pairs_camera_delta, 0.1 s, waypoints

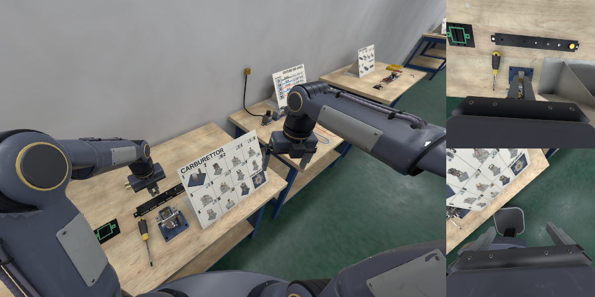R 188 52 530, 0 73 69, 100 -4 4, 110. L -268 170 670, 0 73 69, 80 -41 44, 8. Base. Camera 772, 0 -73 -69

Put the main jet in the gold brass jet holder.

R: position x=+0 y=+0 z=+0 rotation rx=+0.1 ry=+0.0 rz=+0.0 | L: position x=+3 y=+2 z=-2 rotation rx=+0.0 ry=+0.6 rz=+0.2 grip=-8 | base forward=+0 left=+0 turn_left=+0.0
